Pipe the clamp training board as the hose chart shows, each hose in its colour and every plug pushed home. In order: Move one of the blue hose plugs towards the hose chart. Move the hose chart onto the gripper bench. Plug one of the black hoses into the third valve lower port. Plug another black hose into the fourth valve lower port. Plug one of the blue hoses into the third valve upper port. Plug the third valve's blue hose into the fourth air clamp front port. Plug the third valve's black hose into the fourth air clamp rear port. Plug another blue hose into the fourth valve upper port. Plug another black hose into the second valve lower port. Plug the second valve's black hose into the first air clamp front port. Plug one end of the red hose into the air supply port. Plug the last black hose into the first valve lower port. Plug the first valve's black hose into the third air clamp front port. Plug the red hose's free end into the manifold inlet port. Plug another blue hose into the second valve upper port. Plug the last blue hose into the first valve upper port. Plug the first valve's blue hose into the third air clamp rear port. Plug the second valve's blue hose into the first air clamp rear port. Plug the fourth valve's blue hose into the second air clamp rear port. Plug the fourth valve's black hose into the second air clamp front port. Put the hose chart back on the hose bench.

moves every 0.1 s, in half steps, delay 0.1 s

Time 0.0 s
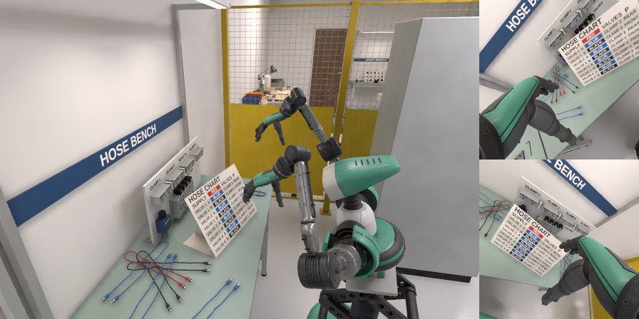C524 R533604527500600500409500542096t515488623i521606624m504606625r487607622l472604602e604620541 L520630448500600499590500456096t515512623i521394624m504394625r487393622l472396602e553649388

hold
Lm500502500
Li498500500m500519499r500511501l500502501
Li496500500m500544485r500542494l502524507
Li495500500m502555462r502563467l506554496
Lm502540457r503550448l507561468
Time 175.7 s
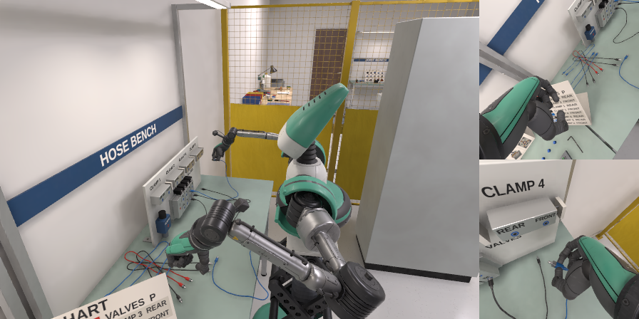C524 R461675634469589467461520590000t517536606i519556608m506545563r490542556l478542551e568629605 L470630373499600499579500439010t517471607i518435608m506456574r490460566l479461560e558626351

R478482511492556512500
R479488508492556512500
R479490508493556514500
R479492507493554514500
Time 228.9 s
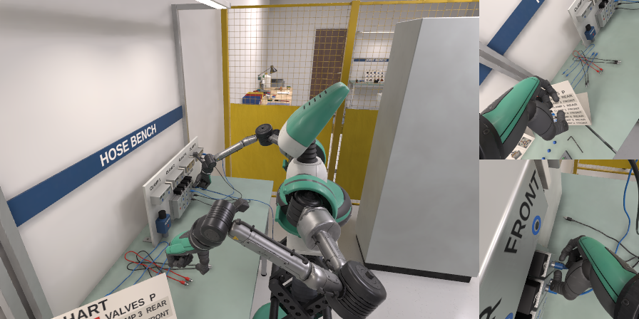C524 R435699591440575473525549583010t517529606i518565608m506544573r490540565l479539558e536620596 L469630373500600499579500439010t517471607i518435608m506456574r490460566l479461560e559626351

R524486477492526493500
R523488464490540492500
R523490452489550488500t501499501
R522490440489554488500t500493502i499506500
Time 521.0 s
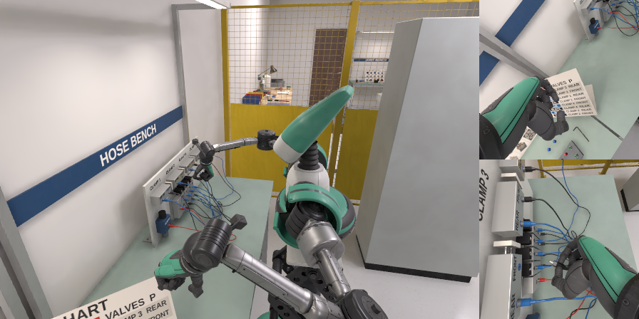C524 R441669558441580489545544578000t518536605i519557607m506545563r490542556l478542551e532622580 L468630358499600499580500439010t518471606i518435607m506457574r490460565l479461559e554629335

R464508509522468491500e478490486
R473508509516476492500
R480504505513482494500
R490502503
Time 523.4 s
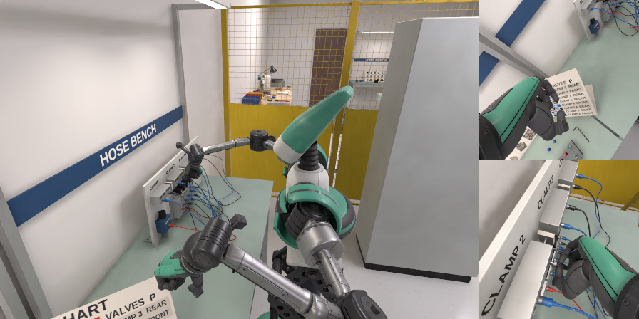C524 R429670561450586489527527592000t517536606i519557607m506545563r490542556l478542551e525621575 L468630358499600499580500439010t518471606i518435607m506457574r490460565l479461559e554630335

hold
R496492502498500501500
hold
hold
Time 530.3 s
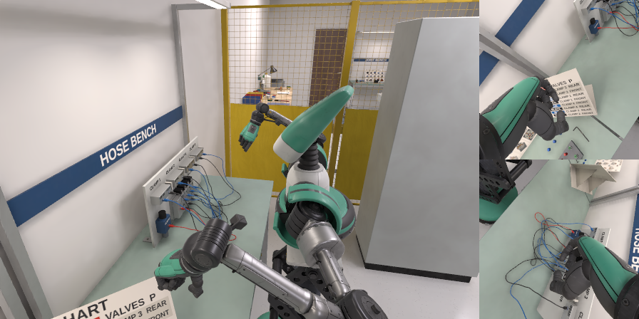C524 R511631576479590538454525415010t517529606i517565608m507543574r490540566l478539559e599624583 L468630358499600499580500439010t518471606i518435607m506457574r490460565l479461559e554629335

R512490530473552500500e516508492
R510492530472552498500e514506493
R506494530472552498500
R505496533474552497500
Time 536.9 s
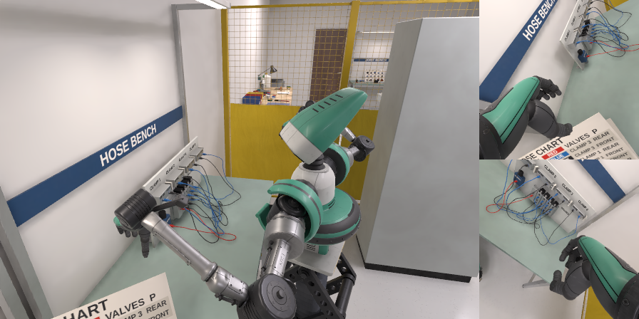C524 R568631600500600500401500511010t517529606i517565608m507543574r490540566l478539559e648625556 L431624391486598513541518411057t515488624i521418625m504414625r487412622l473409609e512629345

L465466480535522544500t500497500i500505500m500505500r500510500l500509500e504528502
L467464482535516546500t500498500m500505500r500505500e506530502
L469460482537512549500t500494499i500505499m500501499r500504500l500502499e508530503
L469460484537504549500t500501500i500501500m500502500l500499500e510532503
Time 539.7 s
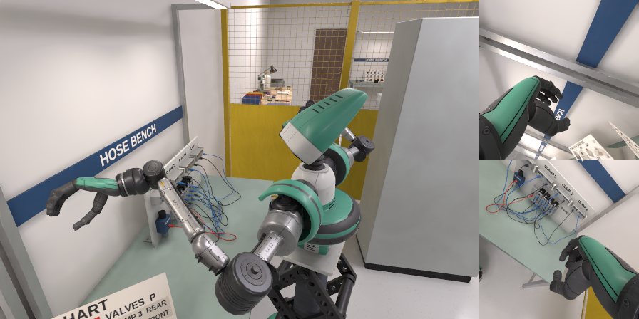C524 R568631600500600500401500511010t517529606i517565608m507543574r490540566l478539559e648625556 L397600381453568444587547483042t515482624i521425625m504425625r487424622l473423610e495619353

L490542497496506440500
L490544497498510440500
L492548495500516442500
L492552495500520444500e464496536
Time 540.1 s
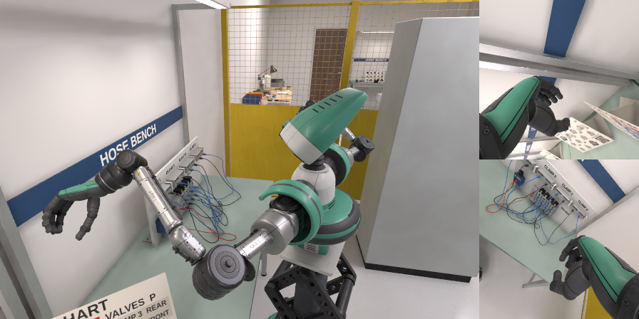C524 R568631600500600500401500511010t517529606i517565608m507543574r490540566l478539559e648625556 L396610381482581444597506477042t515482624i521425625m504425625r487424622l473423610e483620362

Re500494498 L494552494502524446500e470492532
L496550496506528448500e468492534
L498552496507532450500e470498532
L498552496511536453500e472496534
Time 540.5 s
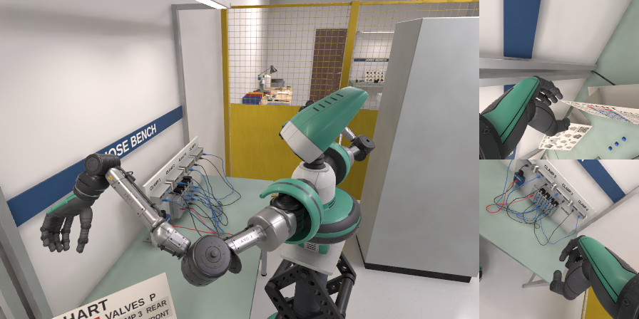C524 R568631600500600500401500511010t517529606i517565608m507543574r490540566l478539559e648624556 L396621380504585447587471460042t515482624i521425625m504425625r487424622l473423610e477619369

L498552496513538455500
L498552496515540457500
L500552494515542459500
L501552492517542461500
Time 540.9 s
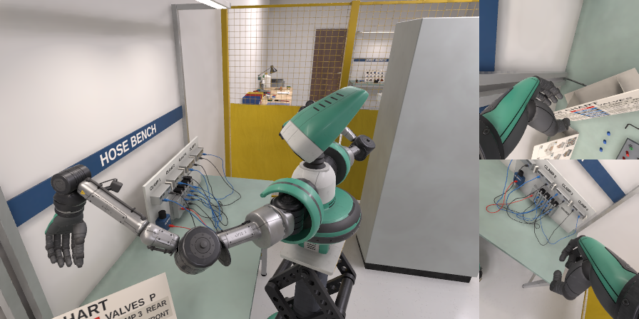C524 R568631600500600500401500511010t517529606i517565608m507543574r490540566l478539559e649624556 L396632379518586452559452435042t515482624i521425625m504425625r487424622l473423610e471617377

L503558492516538469500
L505564492516532477500
L507562488509518487500
L507550488504506494500
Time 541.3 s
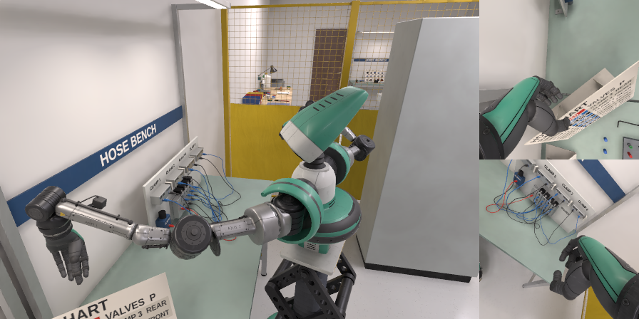C524 R568631601500600500401500511010t517529606i517565608m507543574r490540566l478539559e649624556 L397645378524587456530451418042t515482624i521425625m504425625r487424622l473423610e467617384

L505530492
hold
L500500500
hold
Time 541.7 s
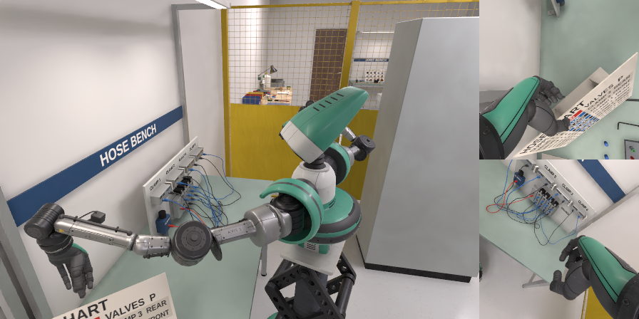C524 R568631600500600500401500511010t517529606i517565608m507543574r490540566l478539559e649624556 L398650377525587457529451418042t515482624i521425625m504425625r487424622l473423610e468620382

hold
hold
L498500500
hold
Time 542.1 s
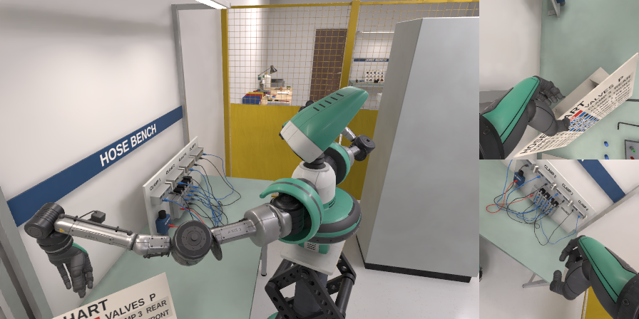C524 R568631600500600500401500511010t517529606i517565608m507543574r490540566l478539559e648624556 L398650377525587457529451418042t515482624i521425625m504425625r487424622l473423610e468620382

hold
hold
Re494514506 L497516490e498512504
L497534478
L502552468
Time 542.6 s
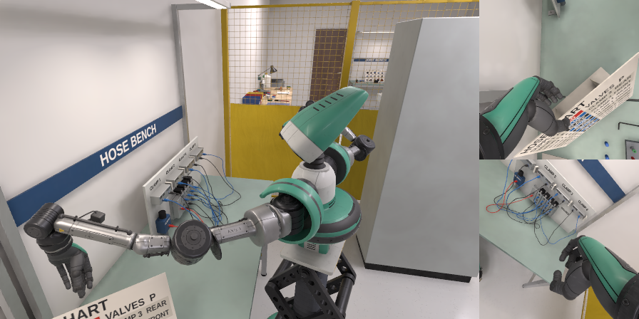C524 R568631600500600500401500511010t517529606i517565608m507543574r490540566l478539559e648626556 L397653376525587457529451418042t515482624i521425625m504425625r487424622l473423610e468622382

L508554466
L516560467
L518554471
L513542479
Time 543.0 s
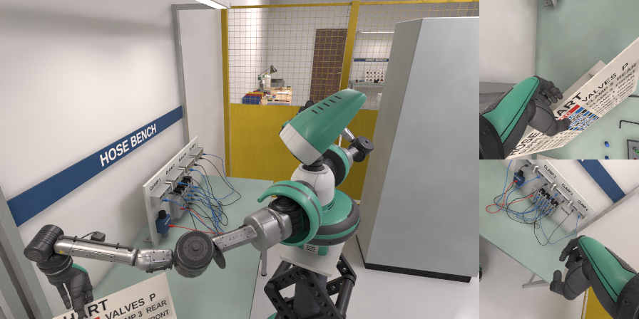C524 R568631600500600500401500511010t517529606i517565608m507543574r490540566l478539559e648626556 L399664369525587457529451418042t515482624i521425625m504425625r487424622l473423610e472627375

L509528487
L504514494
hold
hold
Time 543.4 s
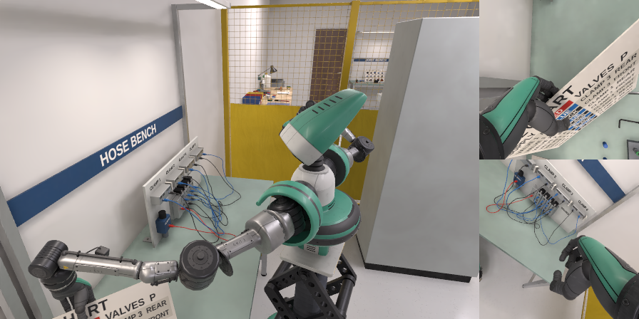C524 R568631600500600500401500511010t517529606i517565608m507543574r490540566l478539559e648626556 L401669367525587457529451418042t515482624i521425625m504425625r487424622l473423610e474629373

Lt500498500i500502500m500502500r500503500l500501500
Lt500496500i500505500m500505500r500505500l500503500
Lr500506500l500504500
L500500500t500496500i500505500m500505500r500506500
Lt500497500i500504500m500505500r500506500l500504500
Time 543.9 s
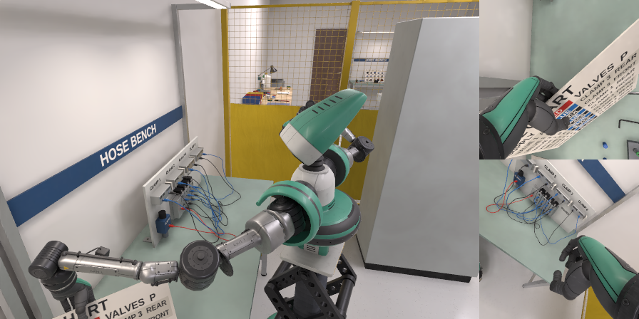C524 R568631600500600500401500511010t517529606i517565608m507543574r490540566l478539559e648626556 L401669367525587457529451418034t515478624i521429625m504430625r487430622l473426609e474629373

Lt500497500i500505500m500505500r500506500l500504500
Lt500497500i500505500m500505500r500506500l500504500
Lt500496500i500505500m500505500r500506500l500505500
Lt500496500i500505500m500505500r500506500l500505500
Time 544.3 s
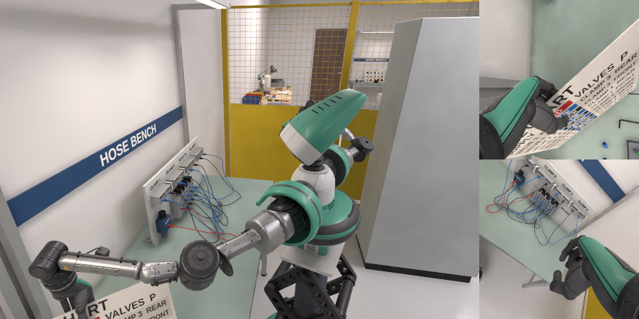C524 R568631600500600500401500511010t517529606i517565608m507543574r490540566l478539559e648626556 L401669367525587457529451418024t515475624i521435625m504436625r487438622l473430610e474629373

Lt500496500i500505500m500505500r500506500l500505500
Lt500496500i500505500m500505500r500506500l500506500
Lt500496500i500505500m500505500r500506500l500506500
Lt500496500i500505500m500505500r500505500l500506500
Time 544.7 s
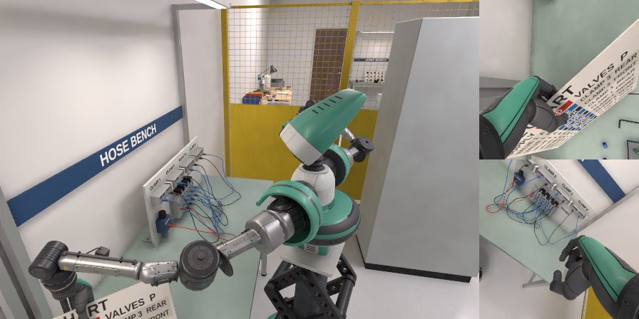C524 R568631600500600500401500511010t517529606i517565608m507543574r490540566l478539559e648626556 L401669367525587457529451418013t515470624i521441625m504442625r487445622l472438610e474629373

Lt500496500i500505500m500505500l500506500
Lt500496500i500501500m500505500l500506500
Lt500496500l500505500
Lt500495500m500501499
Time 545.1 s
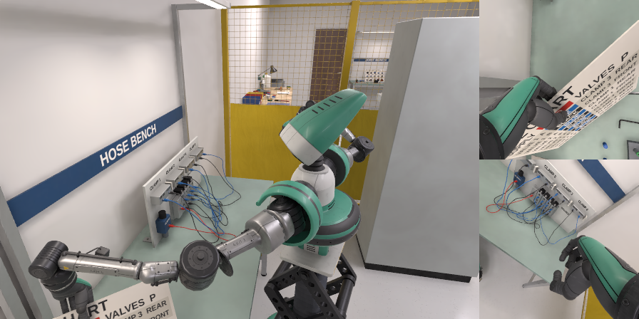C524 R568631600500600500401500511010t517529606i517565608m507543574r490540566l478539559e648626556 L401669367525587457529451418004t515465624i521445626m504448626r487449622l472445610e474629373

Lt500495500m500500499
Lt500495500
Lt500494498i500505499m500503499r500503500l500503500
L500496500t502481492i499512495m500507497
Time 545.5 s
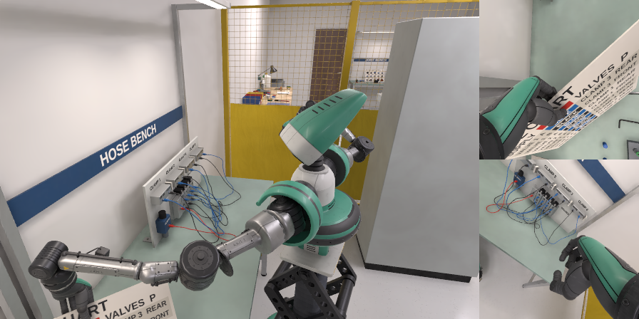C524 R568631600500600500401500511010t517529606i517565608m507543574r490540566l478539559e648626556 L401669367525587457529451418000t515461625i521445626m504447625r487450622l472448610e474629373

L500480500t504469484i499518492m501511495
L500458500t504466481i498519490m501511494r501507497
L500430502i497520491m501512494l500501499
L502416504t502466481
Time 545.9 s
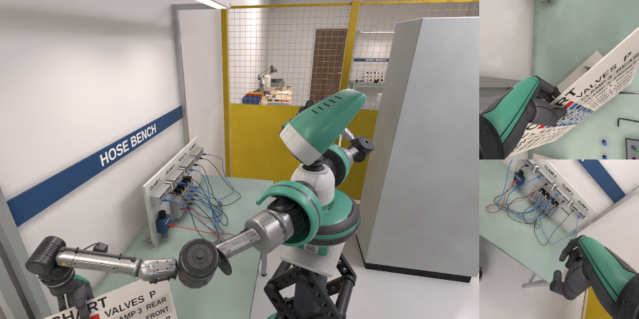C524 R568631600500600500401500511010t517529606i517565608m507543574r490540566l478539559e648626556 L401662366525587457529451418000t517460624i524447625m503449625r487452622l472450609e472626374

L502438504r502506497
L500472502i499521490r501503498
L500496500i500523489m503509495r501500500
Lt502467482i500523489m503507496r500501500
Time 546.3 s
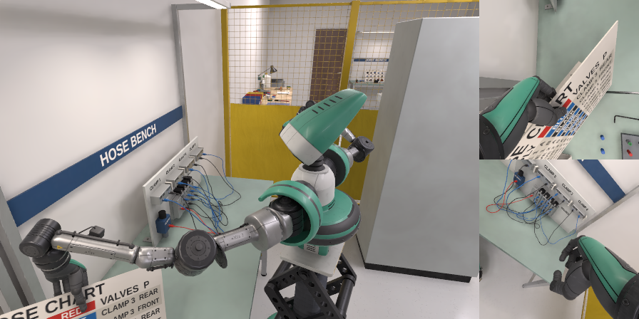C524 R568631600500600500401500511010t517529606i517565608m507543574r490540566l478539559e648626556 L401654367524587457529451418000t518459624i521445626m503452624r488456620l472451609e471623377

hold
Lt501467482i498521490m501509495r501505497
hold
hold
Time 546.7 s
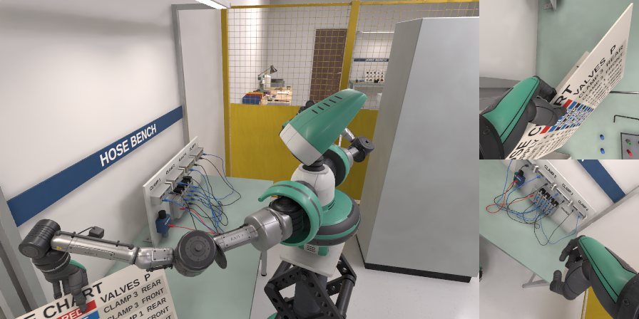C524 R568631600500600500401500511010t517529606i517565608m507543574r490540566l478539559e648626556 L401654367525587457529451418000t517459624i520446626m504450625r488456620l472451609e471623377

L502496502498500500500
Lt500468482i500522489r500501500
hold
hold
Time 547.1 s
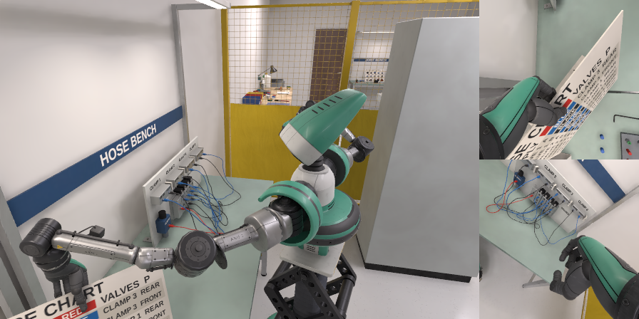C524 R568631600500600500401500511010t517529606i517565608m507543574r490540566l478539559e648626556 L401654367525587457529451418000t517459624i520446626m504451625r488456620l472451609e471623377

L509500513500498500500
L520500525t499468482r501503498
L533498538500496498500
L545494551500494496500
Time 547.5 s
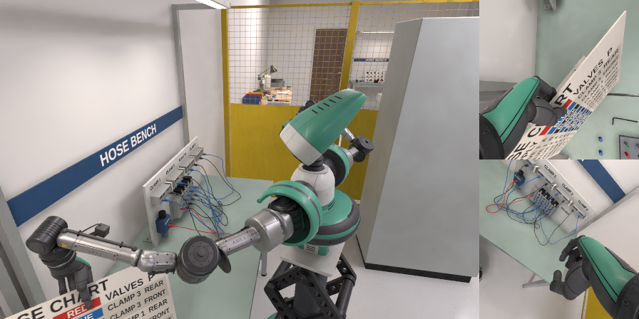C524 R568631600500600500401500511010t517529606i517565608m507543574r490540566l478539559e648626556 L404654371526587457530450418000t517459624i520446626m504451625r489456620l472451609e475626371

L553494572501490492500
L556492586501488490500
L558492592501488488500
L558494592503488486500
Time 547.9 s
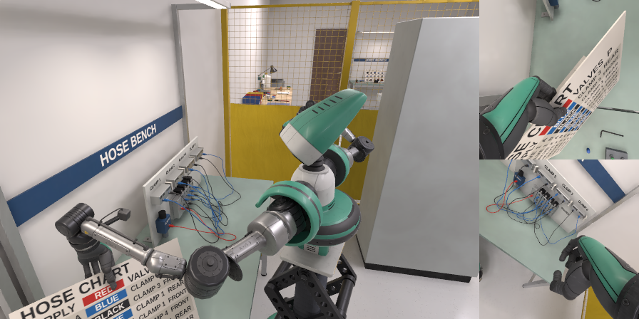C524 R568631600500600500401500511010t517529606i517565608m507543574r490540566l478539559e648626556 L415653387533585459533449421000t517459624i520446626m504451625r489456620l472451609e480627365

L560496590503488486500
L562496588503488486500e509494491
L565496583503488490500
L569496581502488494500t498468483
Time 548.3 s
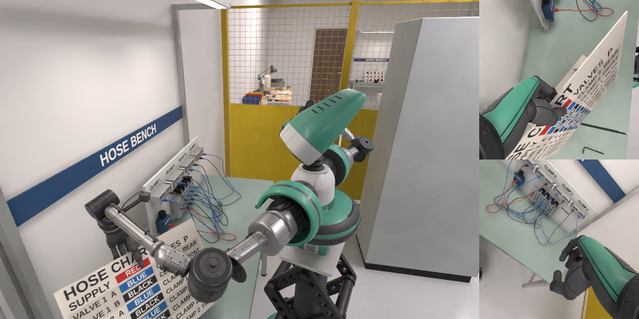C524 R568631600500600500401500511010t517529606i517565608m507543574r490540566l478539559e648625556 L428653405543582463534447423000t517459624i520446626m504451625r489456620l472451609e482626363

L573498577502488496500
L575498577502488498500
L573498579500488498500
L570496585500490498500
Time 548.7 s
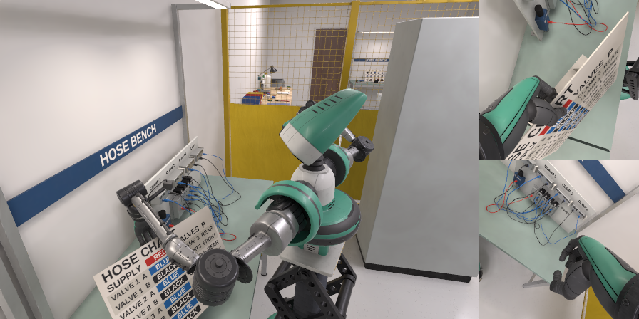C524 R568631600500600500401500511010t517529606i517565608m507543574r490540566l478539559e648625556 L443653421546582466540447425000t517459624i520446626m504451625r489457620l472451609e485625360

L564496591500490498500
L558498592502488500500t497468482m501508496
L552498594502488500500
L550496596500488498500
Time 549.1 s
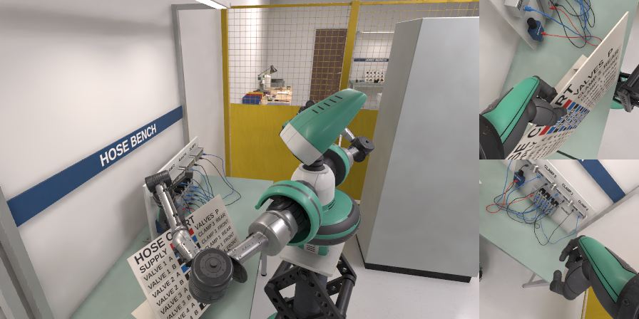C524 R568631600500600500401500511010t517529606i517565608m507543574r490540566l478539559e648625556 L455653439549582470545447428000t517460624i520446626m505450625r489457620l472451609e480628365

L552494596500488498500e456522553
L552496596500488500500
L550496596500488500500
L548498595500488498500
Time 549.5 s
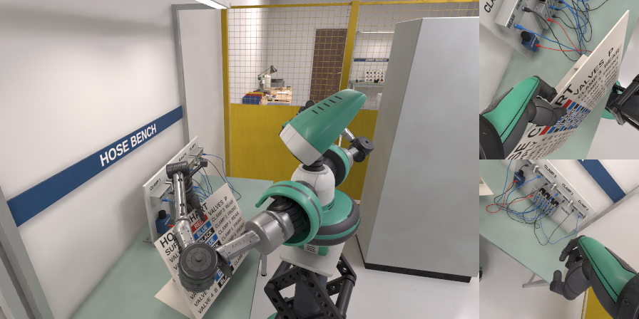C524 R568631600500600500401500511010t517529606i517565608m507543574r490540566l478539559e648626556 L466652459551582474551447432000t517460624i520446625m506450625r489456620l472451609e471633378

L546498593502488498500
L544498593502490500500
L542496595500490500500
L542496597500490500500
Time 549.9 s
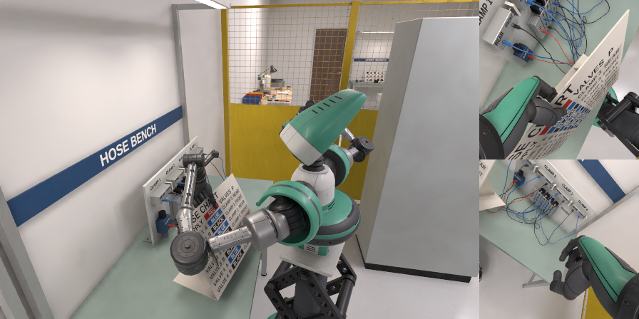C524 R568631600500600500401500511010t517529606i517565608m507543574r490540566l478539559e648626556 L475652479553582478556447436000t517460624i520446625m506450625r489456620l472451609e464636395

L540496597500490500500t496468483i499521490r500503498
L533498598500490500500
L521500600e494490592
L509500603502496500500
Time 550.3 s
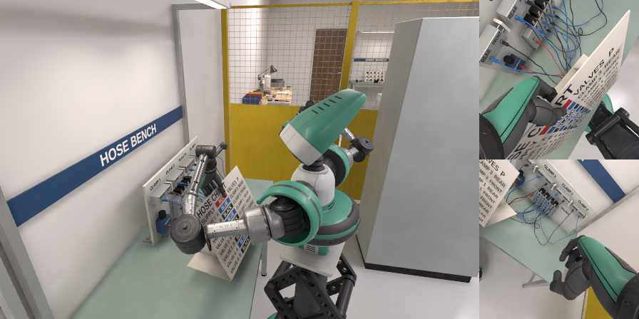C524 R568631600500600500401500511010t517529606i517565608m507543574r490540566l478539559e648626556 L481652499554582481559446440000t517460624i520446626m506450625r488457619l472451609e461635416

L495500604
L487502603502500498500r501504498
L477512601502502498500
L473522596502504500500
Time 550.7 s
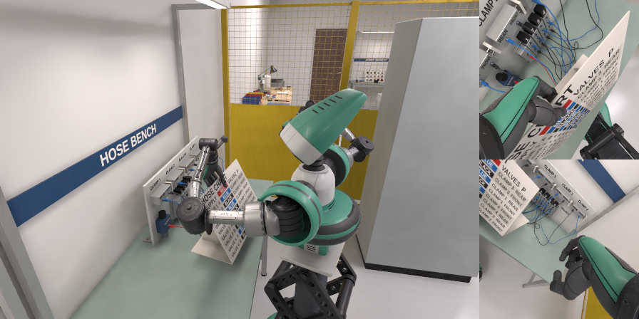C524 R568631601500600500401500511010t517529606i517565608m507543574r490540566l478539559e648625556 L479653520555581481559446440000t517460624i520446626m506450625r488457619l472451609e463633435

L472526586
L475522572502504500500t495468483
L480514555
L485506539
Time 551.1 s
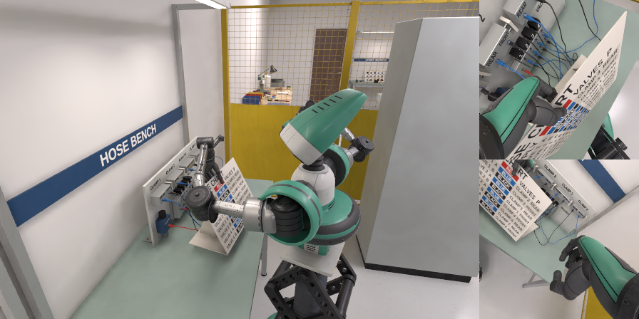C524 R568631601500600500401500511010t517529606i517565608m507543574r490540566l478539559e648625556 L475658536554581479557446438000t517460624i520446626m506450625r488457619l472451609e468631448

L491502521502500502500
hold
hold
hold
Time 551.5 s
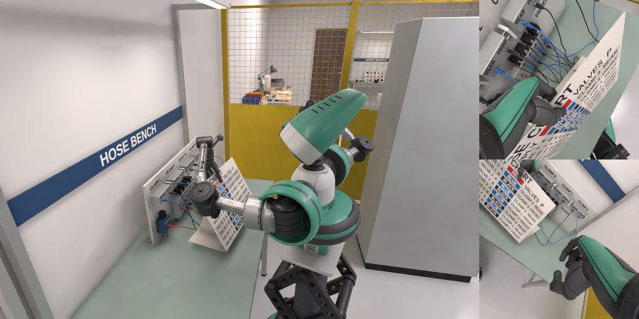C524 R568631601500600500401500511010t517529606i517565608m507543574r490540566l478539559e648625556 L474659539554582480558447438000t517460624i520446626m506451625r488458619l472451609e469630451

hold
hold
L500498498
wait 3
L498500500t494468482
L498506500
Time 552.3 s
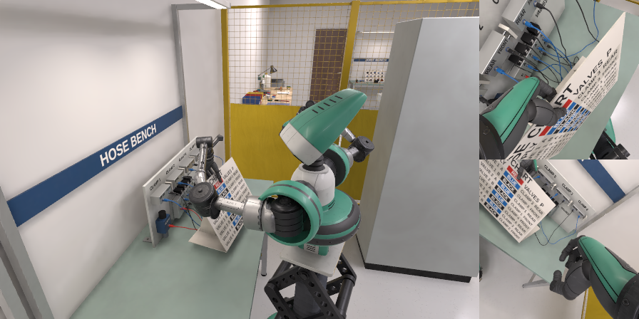C524 R568631600500600500401500511010t517529606i517565608m507543574r490540566l478539559e648625556 L474659539554582480558447438000t517460624i520446626m506451625r488458619l472451609e469631450

L498510500
L496512498
L496512500
L498512500
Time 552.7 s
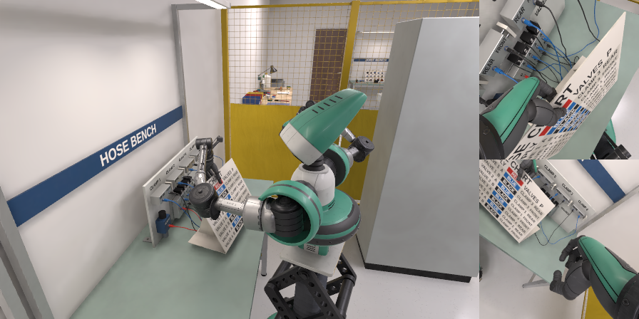C524 R568631601500600500401500511010t517529606i517565608m507543574r490540566l478539559e648625556 L473661538554582480558447438000t516460624i520446626m506451625r488458619l472451609e469632450

L498510500
L498510500
L498512500
L498512500
